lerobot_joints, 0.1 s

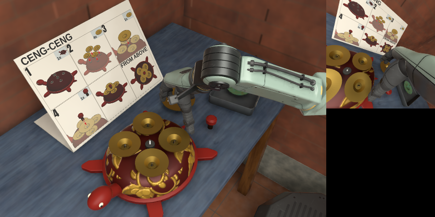R joints -38 17 97 -35 -98 60, 574 250 138, 1 -1 -100, 85 -52 1, 115, tips 19 -12 148, 31 123 150, 8 125 150, -14 48 79. Torso joints 747. Camera 298 768 741, 37 -60 -71, -85 -53 0
{"j1.pos": -38.4, "j2.pos": 16.9, "j3.pos": 96.9, "j4.pos": -35.3, "j5.pos": -97.6, "j6.pos": 60.0, "grip.pos": 100, "thumb_x.pos": 19.2, "thumb_y.pos": -12.4, "thumb_z.pos": 147.7, "index_x.pos": 30.7, "index_y.pos": 122.7, "index_z.pos": 149.7, "middle_x.pos": 8.0, "middle_y.pos": 124.8, "middle_z.pos": 150.0, "ring_x.pos": -13.5, "ring_y.pos": 48.1, "ring_z.pos": 79.5, "t1.pos": 746.5}

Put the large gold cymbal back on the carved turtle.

{"j1.pos": -29.9, "j2.pos": 12.1, "j3.pos": 101.9, "j4.pos": -26.5, "j5.pos": -86.0, "j6.pos": 41.5, "grip.pos": 100, "thumb_x.pos": 19.3, "thumb_y.pos": -12.7, "thumb_z.pos": 147.7, "index_x.pos": 30.7, "index_y.pos": 124.9, "index_z.pos": 149.2, "middle_x.pos": 8.0, "middle_y.pos": 125.5, "middle_z.pos": 149.9, "ring_x.pos": -13.6, "ring_y.pos": 48.1, "ring_z.pos": 79.6, "t1.pos": 746.6}
